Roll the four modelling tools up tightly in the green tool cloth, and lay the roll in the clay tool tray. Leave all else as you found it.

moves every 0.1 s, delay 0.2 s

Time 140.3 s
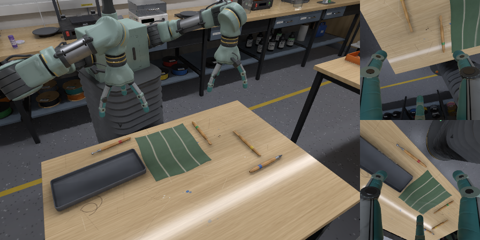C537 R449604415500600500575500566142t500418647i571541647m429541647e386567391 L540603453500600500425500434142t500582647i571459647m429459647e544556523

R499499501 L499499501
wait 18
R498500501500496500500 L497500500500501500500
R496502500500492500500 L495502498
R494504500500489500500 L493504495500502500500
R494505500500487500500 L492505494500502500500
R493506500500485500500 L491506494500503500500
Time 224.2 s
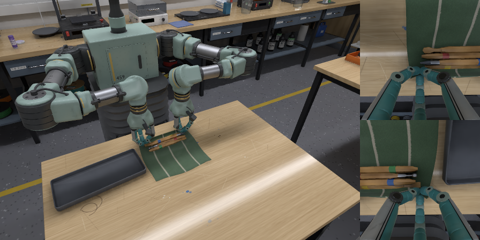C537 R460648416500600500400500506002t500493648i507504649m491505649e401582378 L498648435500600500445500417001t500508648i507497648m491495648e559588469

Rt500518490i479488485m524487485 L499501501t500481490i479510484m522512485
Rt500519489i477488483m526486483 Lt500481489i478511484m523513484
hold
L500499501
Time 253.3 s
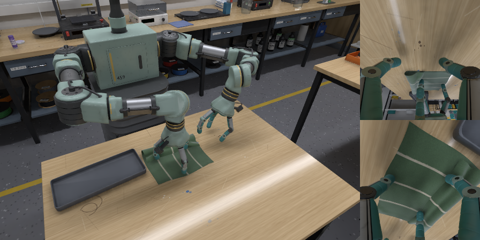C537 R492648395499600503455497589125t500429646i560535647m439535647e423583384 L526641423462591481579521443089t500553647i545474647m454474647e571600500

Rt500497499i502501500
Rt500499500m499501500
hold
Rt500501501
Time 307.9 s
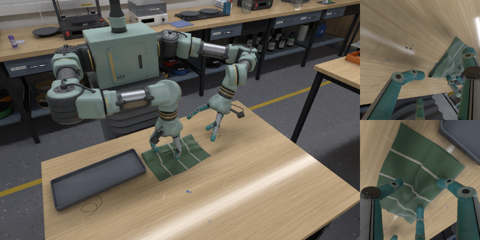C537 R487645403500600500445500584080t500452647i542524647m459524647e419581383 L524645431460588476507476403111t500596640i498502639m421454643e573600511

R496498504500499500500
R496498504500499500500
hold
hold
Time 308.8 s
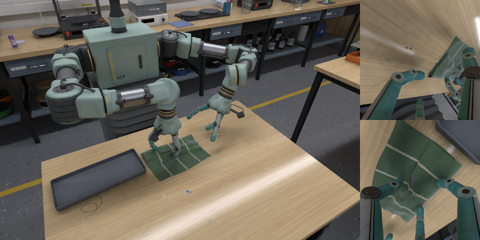C537 R486644405500600500443500582080t500452647i542524647m459524647e419580383 L524645431460588476507476403111t500596640i498502639m421454643e573600511

R501494498
hold
hold
R500498499t500504500i496498500m503498500
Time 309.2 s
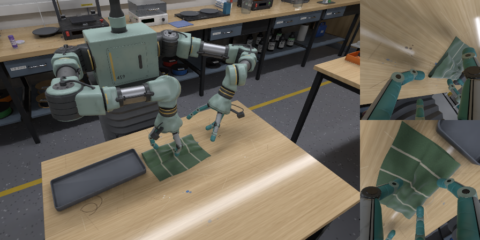C537 R487642404500600500443500582080t500452647i542524647m459524647e419579383 L524645431460588476507476403111t500596640i498502639m421454643e573600511

R501498497501501500500t500512500i489494500m510494500
R504498493t500512500m510494500
R506498490502501501500t500512500i489494500m510494500
R507499488t500502500i498499500m501499500
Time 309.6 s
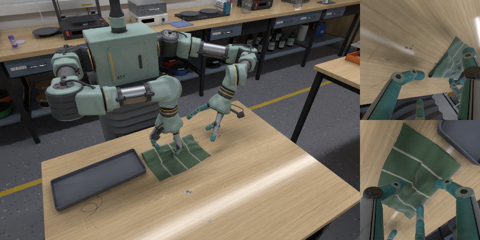C537 R487641403500600501444499583062t500462647i534519647m466520647e419579383 L524645431460588476507476403111t500596640i498502639m421454643e573600511

R507499488502501501500t500507498i491495497m509495498
R507499488t500504500i496498500m503498500
R507500488t500505500i496498500m504497500
R506501489501501500500t500503499i497498499m504498499
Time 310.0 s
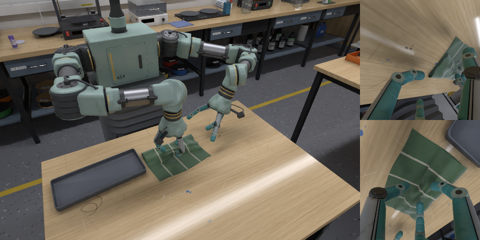C537 R491641398498600504445496583045t500469646i526515646m473516646e422579384 L524645431460588476507476403111t500596640i498502639m421454643e573600511

R506502489t500511496i486492494m515491494
R505502490t500502499i497498499m503498499
R504502492500501500500t500505499i493496498m506496498
R503504493t500494503i507504504m493504504
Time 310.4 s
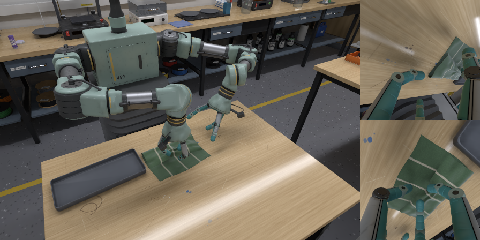C537 R493642394498600505446495584027t500477644i518510643m482510643e424579385 L524645431460588476507476403111t500596640i498502639m421454643e573600511

R503505494500500500500
R502507495
R501506497501500500500
R500506499m499501500
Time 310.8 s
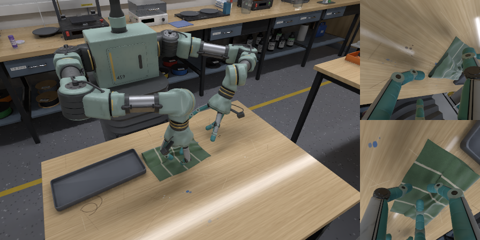C537 R495645391498600505446495584040t500472647i524514647m476514647e426581386 L524645431460588476507476403111t500596640i498502639m421454643e573600511

R499505500
R499504501
R498503500500500500500
R498502501
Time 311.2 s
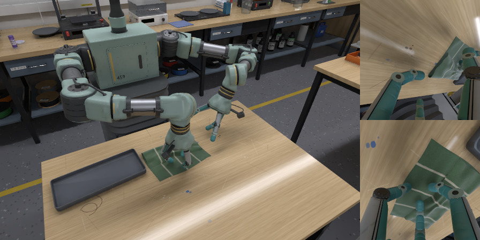C537 R495647391498600506446494584041t500471647i524514647m475514647e426582386 L524645431460588476507476403111t500596640i498502639m421454643e573600511

R498501501
hold
hold
R498501501499500500500
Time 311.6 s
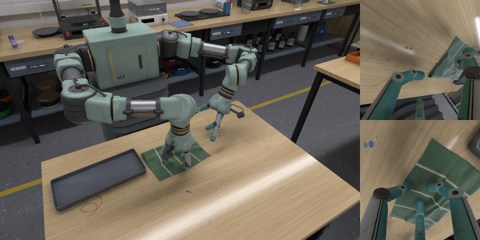C537 R495648391498600506446494584041t500471647i524514647m475515647e426583386 L524645431460588476507476403111t500596640i498502639m421454643e573600511

R498501502498500499500
R498501502498500499500
Rt500499500
hold
hold
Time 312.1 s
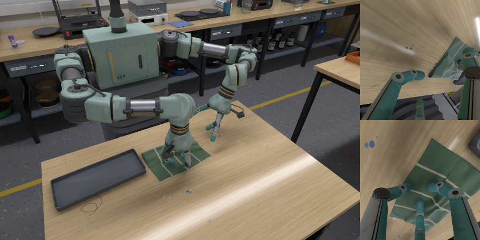C537 R495648391499600503446496584041t500471647i524514647m475515647e425583386 L524645431460588476507476403111t500596640i498502639m421454643e573600511

R497500502500500500500t500491500i508504500m493504500
R497500504t500489500
R497500504t500488500
R497500503
R497500501500500500500t500495501
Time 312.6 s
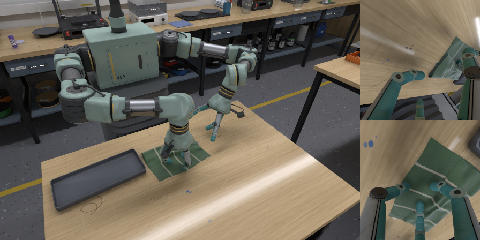C537 R495648392499600503446497584055t500464646i530517647m470518647e425583385 L524645431460588476507476403111t500596640i498502639m421454643e573600511

hold
Rt500500501i496498499m504498499
Rt500505499i491495497m509495497
Rt500508499i488494497m512493497
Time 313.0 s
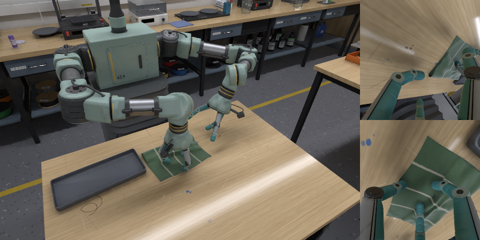C537 R495648392499600503446497584059t500460646i532518647m468518647e425583385 L524645431460588476507476403111t500596640i498502639m421454643e573600511

R498500501i492496498m508495498
R498499503500500500500t500501500i500501500m499500500
R497499504t500492501i511507502m488507502
R496499504t500487501i518510502m482510502
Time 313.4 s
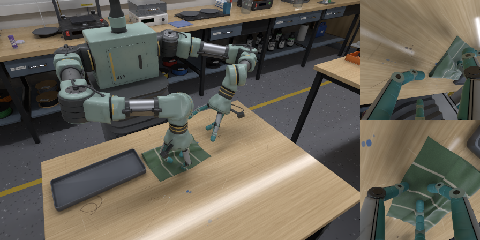C537 R494648392499600503446497584039t500467645i521512644m479512644e425583385 L524645431460588476507477403111t500596640i498502639m421454643e573600511

R496499503t500488501m485509502
Rt500490501
R498500501500500500500t500493500
R499500501t500495501
